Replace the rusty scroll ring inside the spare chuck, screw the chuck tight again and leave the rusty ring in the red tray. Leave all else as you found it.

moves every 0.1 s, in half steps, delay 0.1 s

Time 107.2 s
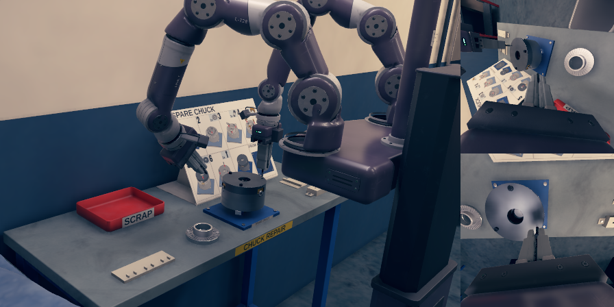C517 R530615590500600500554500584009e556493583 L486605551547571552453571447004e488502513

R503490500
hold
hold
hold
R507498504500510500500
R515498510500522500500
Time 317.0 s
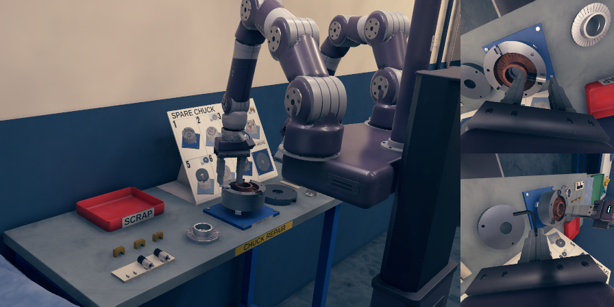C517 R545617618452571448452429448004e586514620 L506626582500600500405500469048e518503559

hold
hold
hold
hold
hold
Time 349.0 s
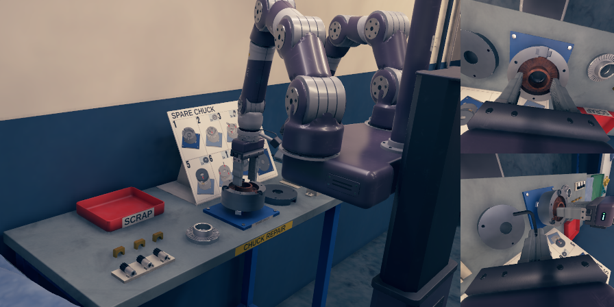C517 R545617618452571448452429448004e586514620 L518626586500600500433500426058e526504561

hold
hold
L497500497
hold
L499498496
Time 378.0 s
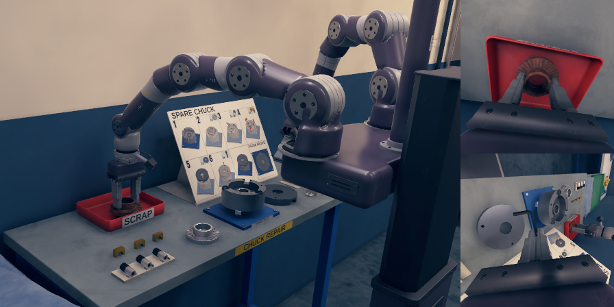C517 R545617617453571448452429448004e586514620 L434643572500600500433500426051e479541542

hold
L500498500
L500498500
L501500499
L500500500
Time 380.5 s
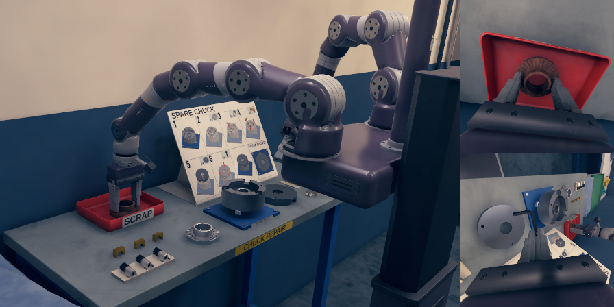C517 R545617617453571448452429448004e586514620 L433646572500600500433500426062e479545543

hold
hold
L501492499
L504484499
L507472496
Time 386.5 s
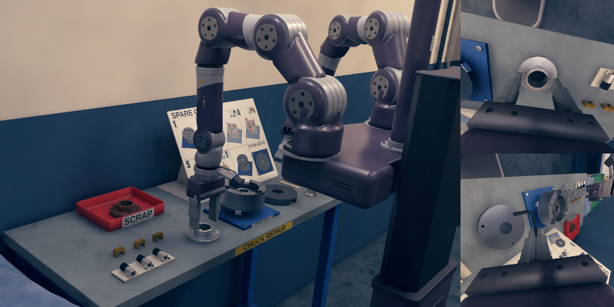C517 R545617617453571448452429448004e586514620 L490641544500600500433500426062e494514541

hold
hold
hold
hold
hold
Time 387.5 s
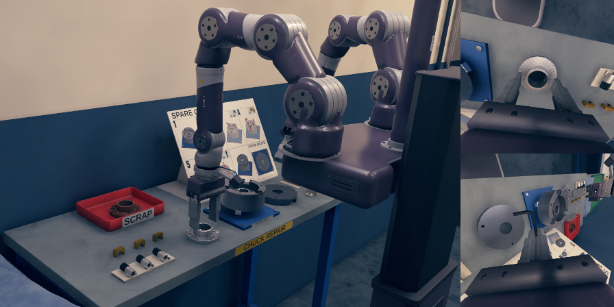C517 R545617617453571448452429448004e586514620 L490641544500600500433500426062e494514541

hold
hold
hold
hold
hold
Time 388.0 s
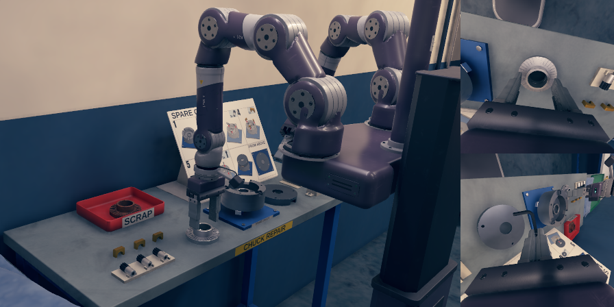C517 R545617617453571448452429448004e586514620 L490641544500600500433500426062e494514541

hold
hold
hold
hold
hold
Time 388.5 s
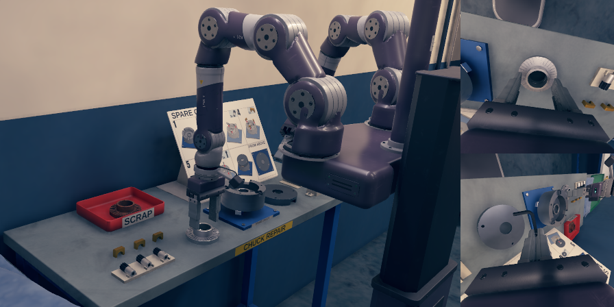C517 R545617617453571448452429448004e586514620 L490641544500600500433500426062e494514541

hold
hold
hold
hold
hold
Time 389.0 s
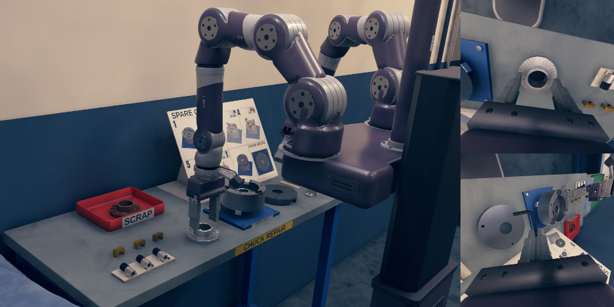C517 R545617617453571448452429448004e586514620 L490641544500600500433500426062e494514541

hold
hold
hold
hold
hold
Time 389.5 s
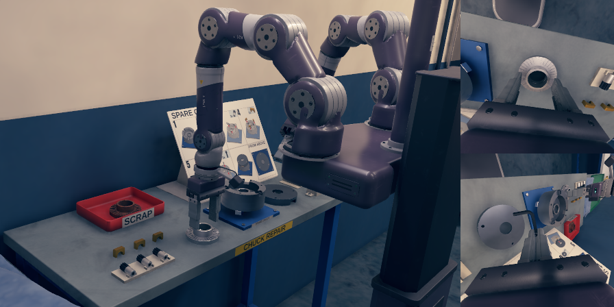C517 R545617617453571448452429448004e586514620 L490641544500600500433500426062e494514541

hold
hold
hold
hold
hold
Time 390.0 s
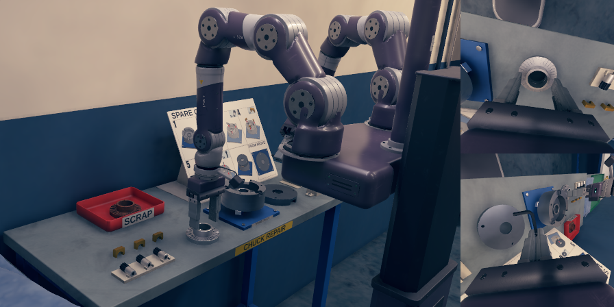C517 R545617617453571448452429448004e586514620 L490641544500600500433500426062e494514541

hold
hold
hold
hold
hold
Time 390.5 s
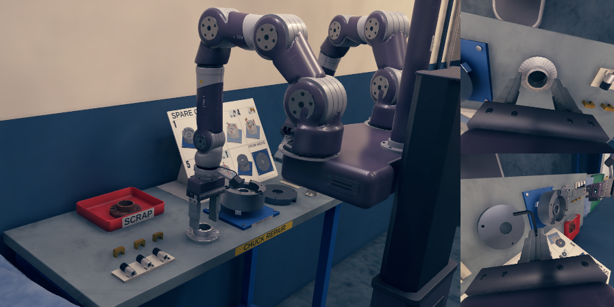C517 R545617617453571448452429448004e586514620 L490641544500600500433500426062e494514541

hold
L501502499500496500503
L499506499500492500497
L499510499500490500500
L499510499500490500495
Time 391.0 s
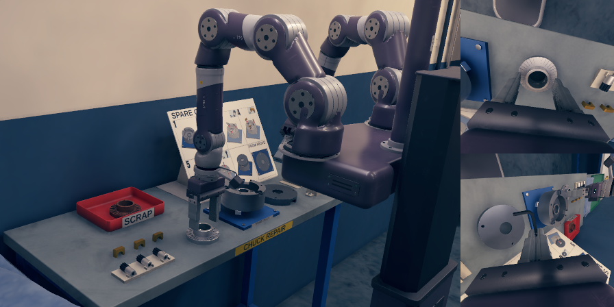C517 R545617617452571448452429448004e586514620 L490642544500600499435500424063e494515541

L499508499501492501500
L500506500
L501506499500498500500
L501506499
L501508499500500500503
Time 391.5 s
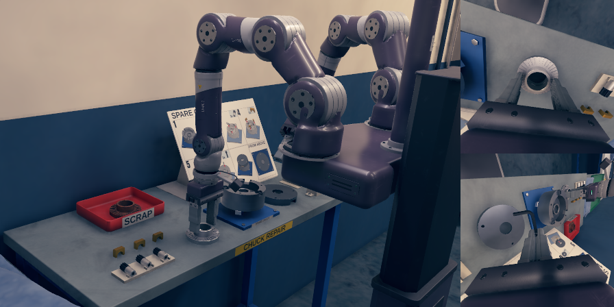C517 R545617617453571448452429448004e586514620 L490645545500600500439500421058e493517542

L501508499
L501504499500500500496
hold
hold
hold
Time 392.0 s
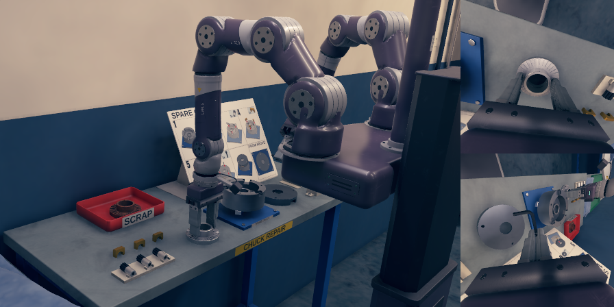C517 R545617618453571448452429448004e586514620 L490646545500600499439500421057e493519542

hold
hold
hold
L499500499
hold
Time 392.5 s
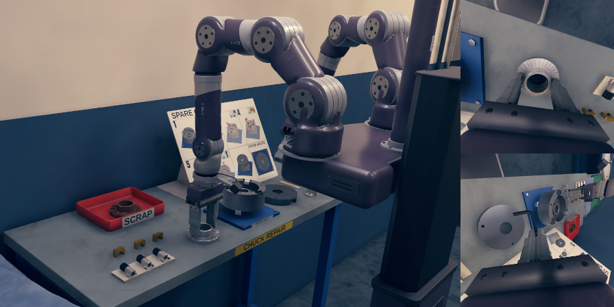C517 R545617617453571448452429448004e586514620 L490646545500600499439500421057e493519542

hold
hold
L501498499501500501460
L501498499501500501460
L501498499501500499460
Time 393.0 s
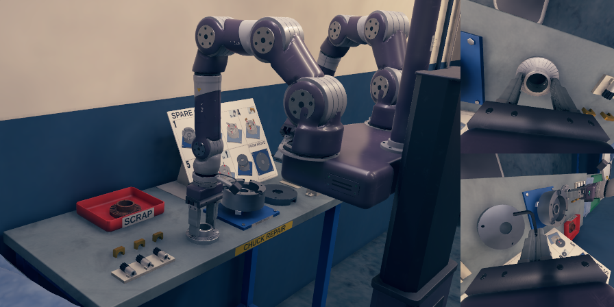C517 R545617617453571448452429448004e586514620 L490646545500600500439500420052e493519542

L501498499500500500490
L501498499500500500490
L501498499500500500490
hold
hold
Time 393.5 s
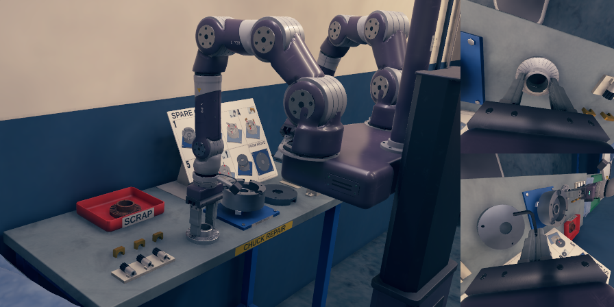C517 R545617617453571448452429448004e586514620 L490646545500600500439500420050e493519542

hold
hold
L501496499
L500492497
L501484499
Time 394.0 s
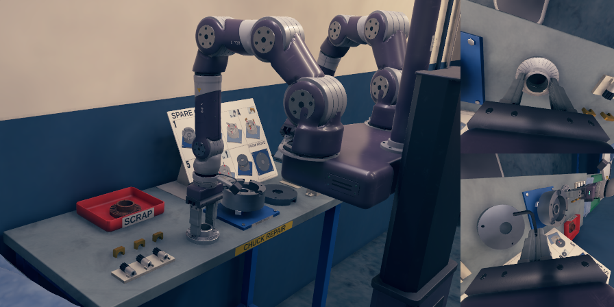C517 R545617617453571448452429448004e586514620 L490646545500600500439500421050e493519542

L501474501
L504462504
L505446509
L508436509
L511434512
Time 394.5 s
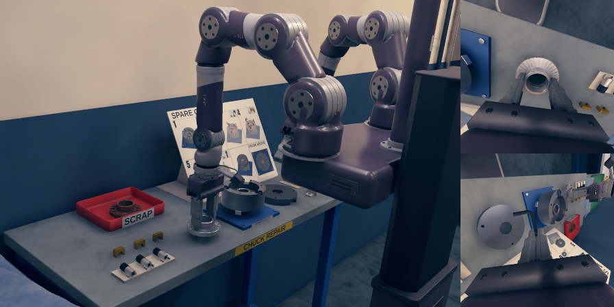C517 R545617617453571448452429448004e586514620 L490639546500600500439500420050e496512541

L515436519
L519442529500502500500
L526450539500504500500
L534460545500504500500
L538468552500504500500
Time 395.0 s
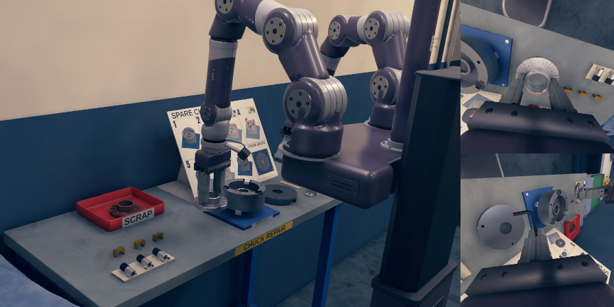C517 R545617617453571448452429448004e586514620 L494624552500600500438500421050e504498542

L537472559500504500500
L538480563500504500500
L541488563501504499500
L541494561501506499500
L539496559
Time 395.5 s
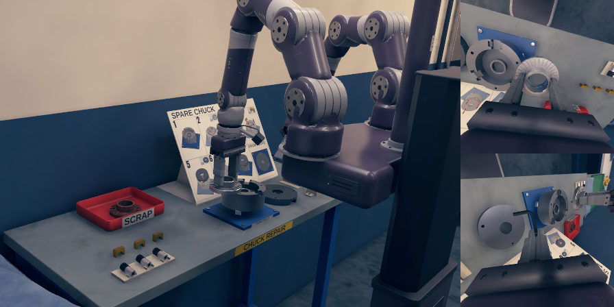C517 R545617618453571448452429448004e586514620 L504619567500600499436499423050e516495548

L538496558501504501500
L537496553
L531498545501504499500
L525500532501502499500
L516502523
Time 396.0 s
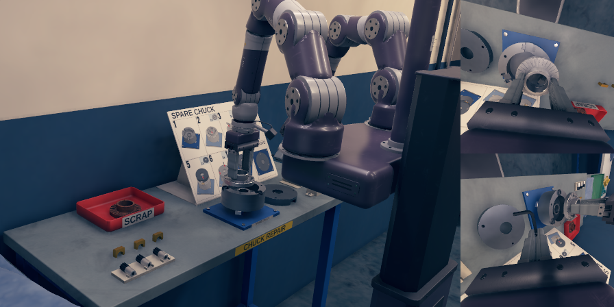C517 R545617618452571448452429448004e586514620 L514619581500600499433499426050e524498555

L512504513
L508506509
L508504506
L507502504
L504500502
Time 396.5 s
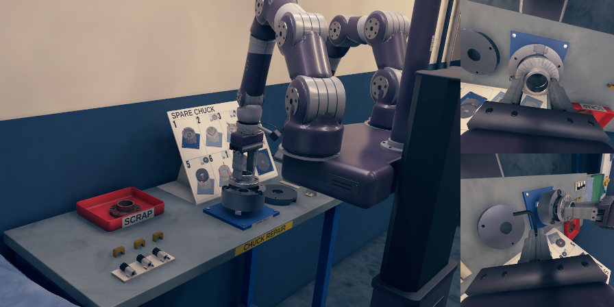C517 R545617618452571448452429448004e586514620 L517621586500600500433500426050e526500558

hold
hold
hold
hold
hold
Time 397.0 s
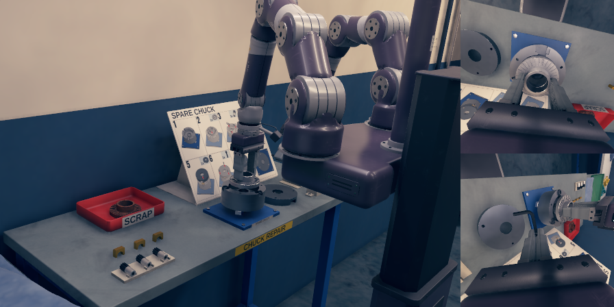C517 R545617618452571448452429448004e586514620 L517622586500600500433500426050e526501559

hold
hold
hold
hold
hold
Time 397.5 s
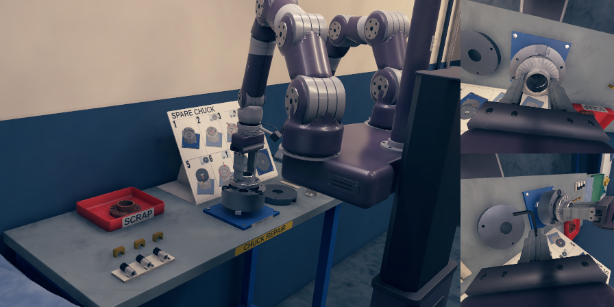C517 R545617618452571448452429448004e586514620 L517622586500600500433500426050e526501559

hold
hold
hold
hold
hold
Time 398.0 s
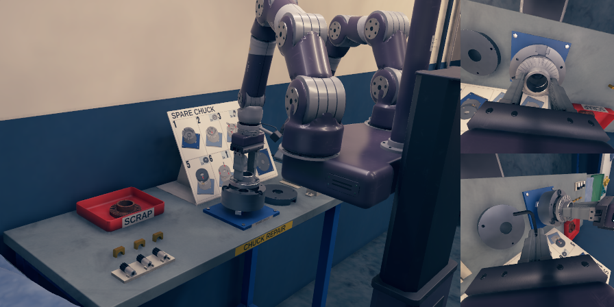C517 R545617618452571448452429448004e586514620 L517622586500600500433500426050e526501559

hold
hold
hold
hold
hold
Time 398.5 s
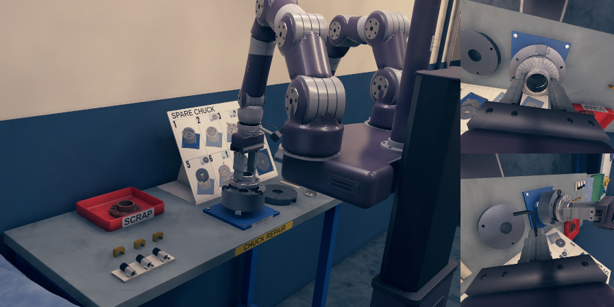C517 R545617618452571448452429448004e586514620 L517622586500600500433500426050e526501559

hold
hold
hold
hold
hold
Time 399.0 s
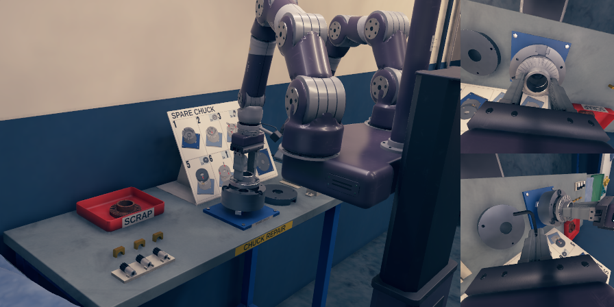C517 R545617618452571448452429448004e586514620 L517622586500600500433500426050e526501559

hold
hold
hold
hold
hold
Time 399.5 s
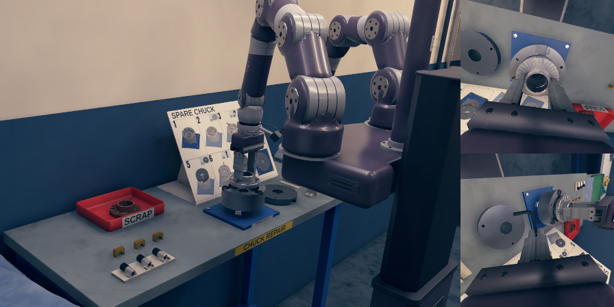C517 R545617618452571448452429448004e586514620 L517622586500600500433500426050e526501559

hold
hold
hold
hold
hold
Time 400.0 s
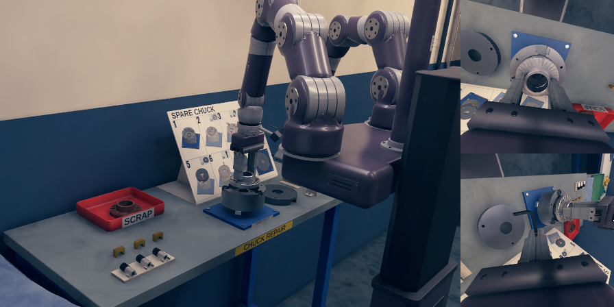C517 R545617618452571448452429448004e586514620 L517622586500600500433500426050e526501559

hold
hold
hold
hold
hold
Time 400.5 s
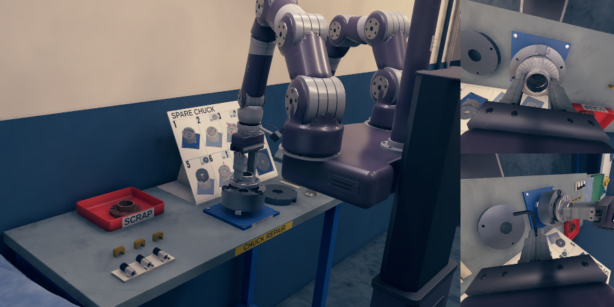C517 R545617618452571448452429448004e586514620 L517622586500600500433500426050e526501559

hold
hold
hold
hold
hold
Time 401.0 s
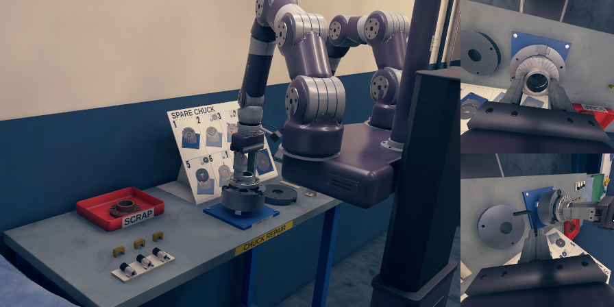C517 R545617618452571448452429448004e586514620 L517622586500600500433500426050e526501559

hold
hold
hold
hold
hold
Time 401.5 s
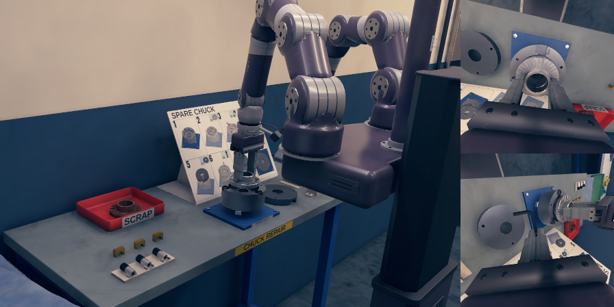C517 R545617618452571448452429448004e586514620 L517622586500600500433500426050e526501559

hold
hold
hold
hold
hold
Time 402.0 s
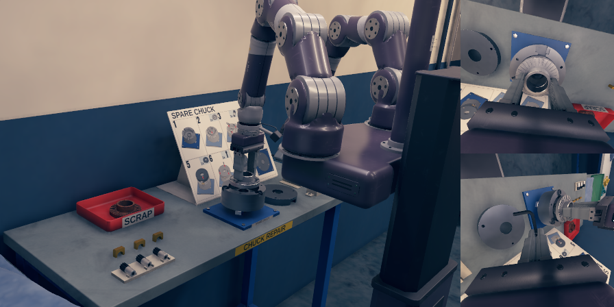C517 R545617618452571448452429448004e586514620 L517622586500600500433500426050e526501559

hold
hold
hold
hold
hold
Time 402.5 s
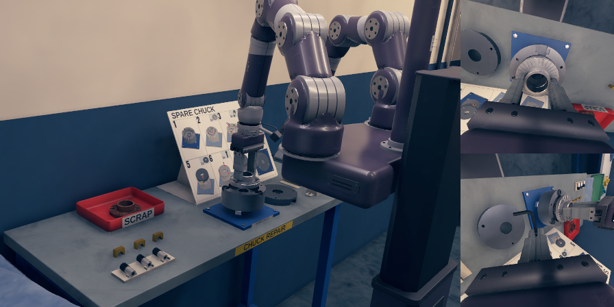C517 R545617618452571448452429448004e586514620 L517622586500600500433500426050e526501559

hold
hold
hold
hold
hold
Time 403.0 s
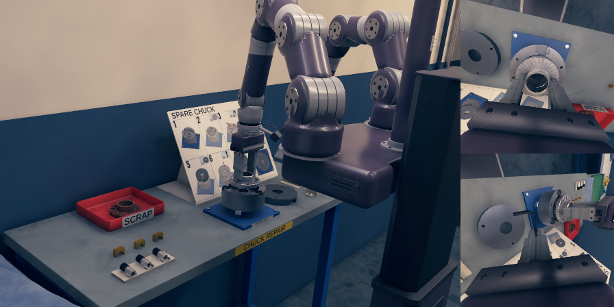C517 R545617618452571448452429448004e586514620 L517622586500600500433500426050e526501559

hold
hold
hold
hold
hold
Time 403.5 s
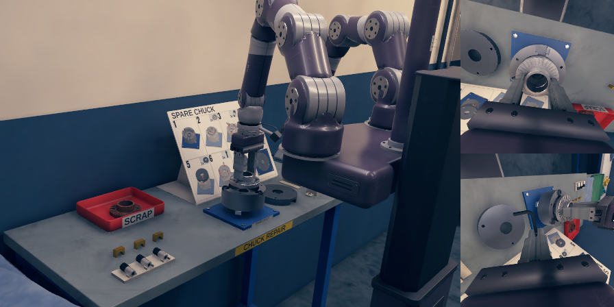C517 R545617618452571448452429448004e586514620 L517622586500600500433500426050e526501559

hold
hold
hold
hold
hold
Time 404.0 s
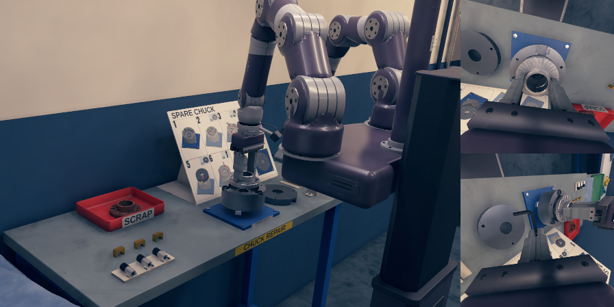C517 R545617618452571448452429448004e586514620 L517622586500600500433500426050e526501559

hold
hold
hold
hold
hold
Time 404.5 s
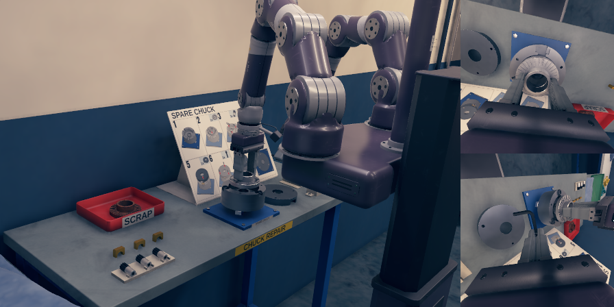C517 R545617618452571448452429448004e586514620 L517622586500600500433500426050e526501559

hold
hold
hold
hold
hold
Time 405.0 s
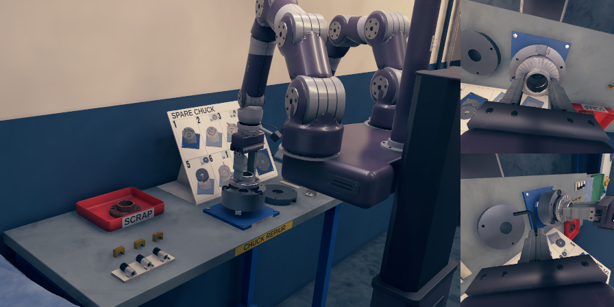C517 R545617618452571448452429448004e586514620 L517622586500600500433500426050e526501559

hold
hold
hold
hold
hold
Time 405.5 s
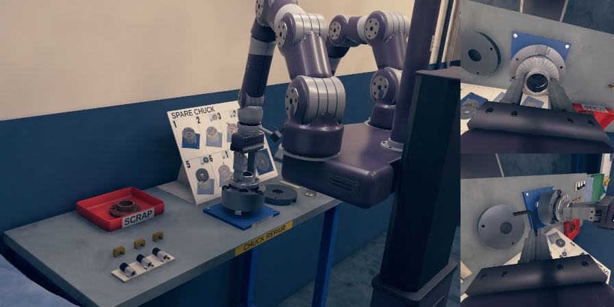C517 R545617618452571448452429448004e586514620 L517622586500600500433500426050e526501559

hold
hold
L500498497
L499502499
L499504499
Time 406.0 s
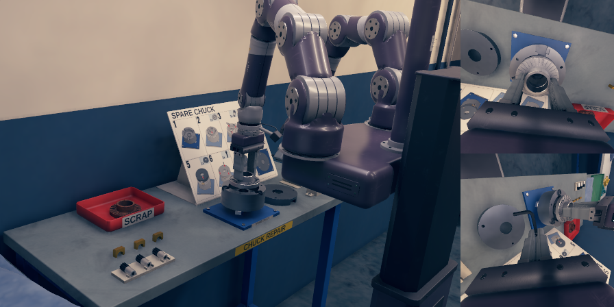C517 R545617618452571448452429448004e586514620 L517622586500600500433500426050e526501559

L500504497
L502502496
L502502496
L502500496
L502500496
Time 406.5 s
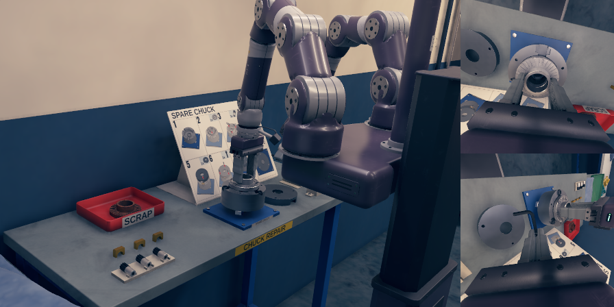C517 R545617618452571448452429448004e586514620 L517624586500600500433500426050e526503560

L500500497
L500502497
L500500497
L500500497
hold
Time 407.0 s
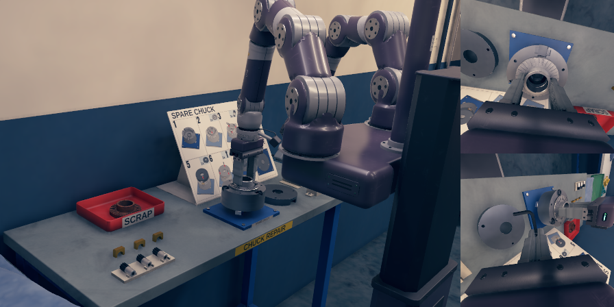C517 R545617618452571448452429448004e586514620 L517626586500600500433500426050e526504560

hold
hold
hold
hold
hold
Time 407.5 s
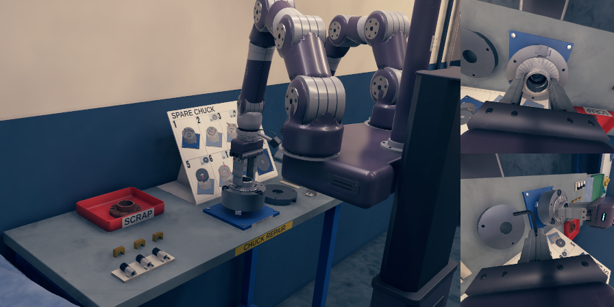C517 R545617618452571448452429448004e586514620 L517626586500600500433500426050e525504561

hold
hold
hold
hold
hold
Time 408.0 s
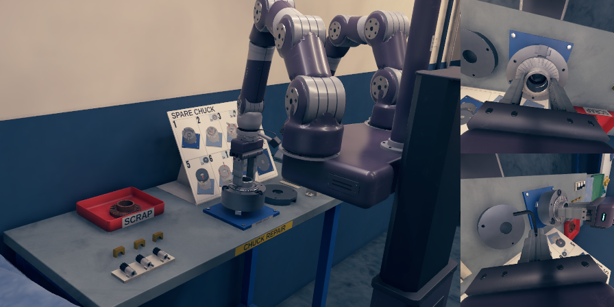C517 R545617618452571448452429448004e586514620 L517626586500600500433500426050e525504561

hold
hold
hold
hold
hold
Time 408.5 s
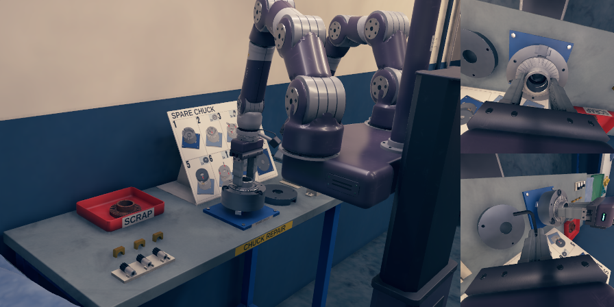C517 R545617618452571448452429448004e586514620 L517626586500600500433500426050e525504561

hold
hold
hold
hold
hold
